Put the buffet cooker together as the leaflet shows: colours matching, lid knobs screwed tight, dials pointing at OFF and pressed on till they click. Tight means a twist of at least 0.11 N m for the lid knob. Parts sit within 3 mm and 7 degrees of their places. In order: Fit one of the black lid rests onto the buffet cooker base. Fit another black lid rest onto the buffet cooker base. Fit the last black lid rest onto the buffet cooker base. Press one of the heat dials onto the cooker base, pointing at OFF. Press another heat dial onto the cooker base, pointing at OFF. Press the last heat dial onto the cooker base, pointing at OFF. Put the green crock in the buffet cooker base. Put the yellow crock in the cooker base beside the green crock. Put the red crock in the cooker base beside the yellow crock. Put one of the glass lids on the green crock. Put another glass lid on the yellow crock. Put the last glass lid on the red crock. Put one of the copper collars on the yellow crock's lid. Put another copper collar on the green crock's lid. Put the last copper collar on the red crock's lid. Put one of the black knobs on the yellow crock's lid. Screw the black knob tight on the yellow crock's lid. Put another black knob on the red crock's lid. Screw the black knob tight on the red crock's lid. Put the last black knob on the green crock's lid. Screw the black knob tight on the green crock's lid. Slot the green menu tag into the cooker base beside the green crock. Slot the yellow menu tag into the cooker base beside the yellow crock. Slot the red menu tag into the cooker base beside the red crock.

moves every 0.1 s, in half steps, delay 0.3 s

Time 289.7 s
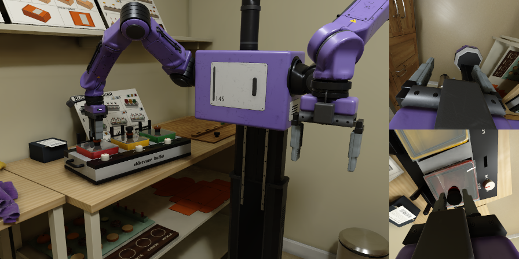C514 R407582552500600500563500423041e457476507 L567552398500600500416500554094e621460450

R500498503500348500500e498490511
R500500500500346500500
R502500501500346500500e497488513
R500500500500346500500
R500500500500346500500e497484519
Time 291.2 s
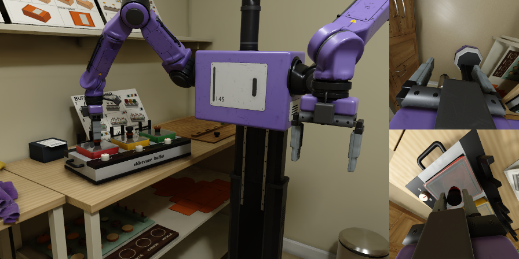C514 R407582552500600500441500581041e455465522 L567552398500600500416500554094e621460450

R500500500500348500500
R500500500500348500500e496480557
R500500500500346500500
R500500500500368500500
R500500500500406500500e497490537
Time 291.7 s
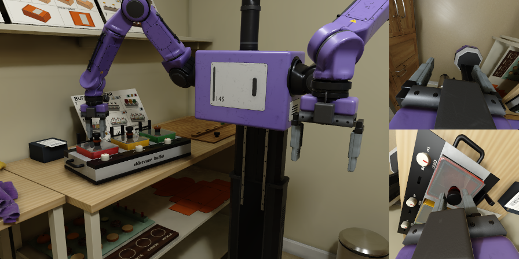C514 R407582552500600500401500483041e454460533 L567552398500600500416500554094e621460450

R500500500500448500460
R500500500500478500500
R501500498500492500500
hold
hold
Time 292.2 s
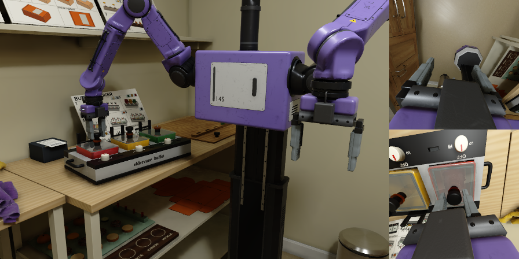C514 R407582552500600500440500420032e453458541 L567552398500600500416500554094e621460450

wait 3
R502500501
hold
hold
R503500500500548500500
R503500500500594500500e504510459
R502500501500632500500
R501500498500644500500e504520437
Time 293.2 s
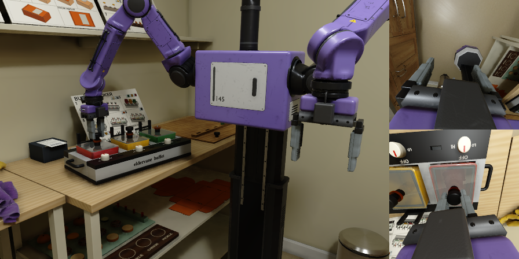C514 R407582552500600500441500419032e453458540 L567552398500600500416500554094e621460450

R501500498500646500500
R500500500500646500500
R502500501500646500500e506526444
R500500500501646498500
R500500500501646498500
